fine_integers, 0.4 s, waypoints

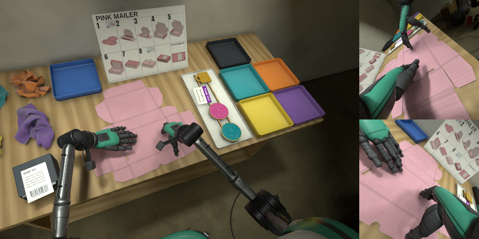R 532 -100 830, -10 -2 -99, 99 12 -10, 96, tips 15 -12 123, 21 106 124, 4 106 125, -12 107 122, -28 104 103. L 575 122 800, 1 -5 -100, -21 98 -6, 23, tips 55 -104 74, 25 -135 106, 4 -148 107, -16 -136 106, -40 -122 86. Base. Camera 182 103 1654, 45 -29 -84, -35 -93 13
53188,-9977,83011,-20343,-23018,1238,9600,1505,-1209,12262,2093,10597,12411,406,10638,12527,-1243,10663,12169,-2783,10360,10266,57519,12169,79958,-3279,31142,-865,2323,5530,-10356,7418,2507,-13529,10616,421,-14829,10725,-1645,-13623,10642,-3984,-12242,8552,0,0,0

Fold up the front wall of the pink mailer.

53084,-10010,81945,-20417,-22867,1298,9600,1510,-1224,12257,2099,10609,12412,431,10589,12488,-1275,10729,12172,-2776,10371,10261,57355,12122,78929,-3299,31147,-829,2381,5536,-10366,7500,2500,-13532,10625,420,-14817,10748,-1638,-13621,10645,-3982,-12252,8541,0,-35,0
